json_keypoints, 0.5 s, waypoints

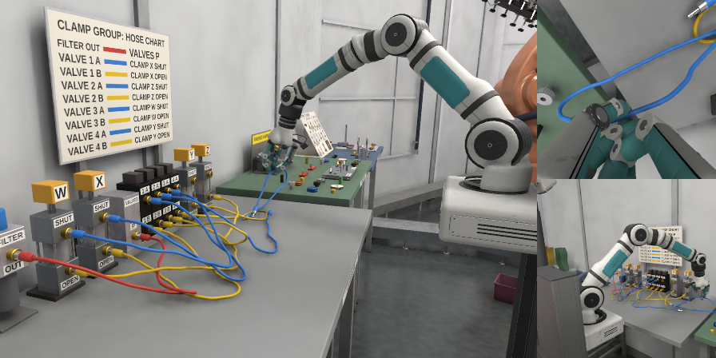R 711 -209 126, 25 -1 -97, 93 27 24, 16, tips 0 -10 149, -20 6 93, 17 23 147, -6 8 148, 12 4 124. Base. Camera 160 1069 393, 40 -89 -22, -91 -41 1
{"arm": {"points": [681.5, -207.8, 242.3, 694.3, -213.6, 121.7, 727.9, -203.7, 130.2], "thumb": [0.0, -9.8, 148.9], "index": [-20.0, 6.3, 93.2], "middle": [16.7, 23.1, 146.9], "ring": [-6.2, 7.6, 147.9], "little": [12.5, 3.9, 123.7]}, "base": [0.0, 0.0, 0.000]}

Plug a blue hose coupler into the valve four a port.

{"arm": {"points": [656.9, -148.1, 340.6, 679.4, -161.7, 223.1, 699.5, -158.4, 228.4], "thumb": [0.0, -4.7, 146.3], "index": [-20.0, 6.2, 93.4], "middle": [16.6, 23.0, 146.9], "ring": [-3.6, 3.8, 145.8], "little": [13.0, 4.6, 122.2]}}
